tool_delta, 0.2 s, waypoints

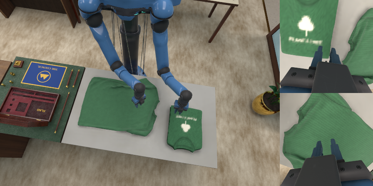R 38 1191 398, -1 98 -17, -80 -11 -60, 26. L 339 1190 345, -1 98 -21, -98 4 22, 24. Base. Camera 1396, 4 92 38, 100 -4 0

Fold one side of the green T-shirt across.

R498497518500500500500 L496500518500500500500 B500500500
